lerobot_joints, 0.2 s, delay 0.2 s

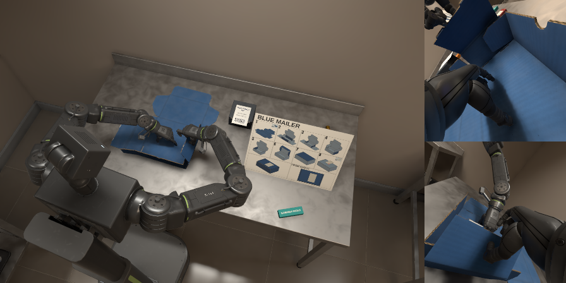R joints 61 46 -81 88 125 -45 -66, 503 -90 132, -3 34 -94, 16 93 33, 25, tips 14 14 90, 13 66 92, 5 36 62, -8 34 55, -18 33 50. L joints 70 24 -107 74 108 -29 -47, 514 20 12, 1 -2 -100, -19 98 -2, 58, tips 12 11 102, 13 -84 105, 5 -36 62, -9 -33 56, -18 -33 50. Torso joints 781. Base. Camera -162 -494 1444, 46 19 -87, 37 -93 0
{"right_j1.pos": 61.5, "right_j2.pos": 46.0, "right_j3.pos": -80.5, "right_j4.pos": 87.7, "right_j5.pos": 124.9, "right_j6.pos": -44.8, "right_j7.pos": -66.3, "right_grip.pos": 31, "right_thumb_x.pos": 13.9, "right_thumb_y.pos": 13.5, "right_thumb_z.pos": 90.1, "right_index_x.pos": 13.1, "right_index_y.pos": 65.6, "right_index_z.pos": 91.8, "right_middle_x.pos": 5.1, "right_middle_y.pos": 36.4, "right_middle_z.pos": 62.4, "right_ring_x.pos": -8.1, "right_ring_y.pos": 34.2, "right_ring_z.pos": 55.2, "right_little_x.pos": -17.6, "right_little_y.pos": 33.2, "right_little_z.pos": 49.9, "left_j1.pos": 69.5, "left_j2.pos": 24.3, "left_j3.pos": -106.7, "left_j4.pos": 73.5, "left_j5.pos": 108.3, "left_j6.pos": -29.1, "left_j7.pos": -47.1, "left_grip.pos": 72, "left_thumb_x.pos": 12.0, "left_thumb_y.pos": 11.0, "left_thumb_z.pos": 102.2, "left_index_x.pos": 13.1, "left_index_y.pos": -83.8, "left_index_z.pos": 105.1, "left_middle_x.pos": 5.5, "left_middle_y.pos": -36.2, "left_middle_z.pos": 62.4, "left_ring_x.pos": -8.6, "left_ring_y.pos": -33.5, "left_ring_z.pos": 55.9, "left_little_x.pos": -17.8, "left_little_y.pos": -32.8, "left_little_z.pos": 50.4, "t1.pos": 781.4, "forward.pos": 0.0, "left.pos": 0.0, "turn_left.pos": 0.0}

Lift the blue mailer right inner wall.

{"right_j1.pos": 60.8, "right_j2.pos": 42.9, "right_j3.pos": -80.9, "right_j4.pos": 87.0, "right_j5.pos": 122.8, "right_j6.pos": -42.6, "right_j7.pos": -64.4, "right_grip.pos": 30, "right_thumb_x.pos": 14.5, "right_thumb_y.pos": 13.9, "right_thumb_z.pos": 90.2, "right_index_x.pos": 13.3, "right_index_y.pos": 65.7, "right_index_z.pos": 91.9, "right_middle_x.pos": 5.1, "right_middle_y.pos": 36.3, "right_middle_z.pos": 62.4, "right_ring_x.pos": -8.1, "right_ring_y.pos": 34.2, "right_ring_z.pos": 55.1, "right_little_x.pos": -17.9, "right_little_y.pos": 33.2, "right_little_z.pos": 49.4, "left_j1.pos": 68.2, "left_j2.pos": 23.3, "left_j3.pos": -106.9, "left_j4.pos": 71.6, "left_j5.pos": 108.4, "left_j6.pos": -29.0, "left_j7.pos": -47.8, "left_grip.pos": 54, "left_thumb_x.pos": 16.0, "left_thumb_y.pos": 6.0, "left_thumb_z.pos": 103.2, "left_index_x.pos": 14.4, "left_index_y.pos": -75.7, "left_index_z.pos": 107.2, "left_middle_x.pos": 5.5, "left_middle_y.pos": -36.2, "left_middle_z.pos": 62.3, "left_ring_x.pos": -8.8, "left_ring_y.pos": -33.6, "left_ring_z.pos": 55.7, "left_little_x.pos": -18.4, "left_little_y.pos": -32.7, "left_little_z.pos": 50.7, "t1.pos": 780.3, "forward.pos": 0.0, "left.pos": 0.0, "turn_left.pos": 0.0}
